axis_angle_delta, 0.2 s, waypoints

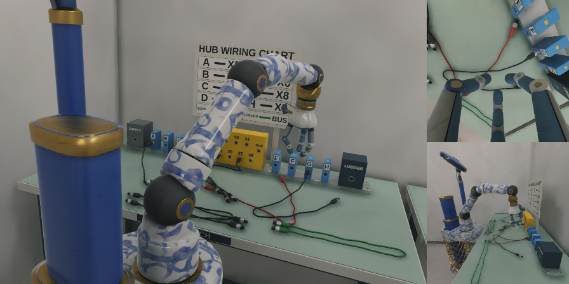R 627 -78 169, 7 6 -100, 59 -81 -1, 28, tips 0 -22 147, 19 11 147, -19 11 147. Base. Camera -480 -447 545, 80 51 -31, 55 -83 6

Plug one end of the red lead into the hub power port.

position: 3.0 2.8 -4.4; rotation: -0.36 0.14 0.92 1.8; gripper: 2.8; index: 0.1 0.1 0.0; middle: 0.0 0.0 0.0
base: 0.0 0.0 0.0
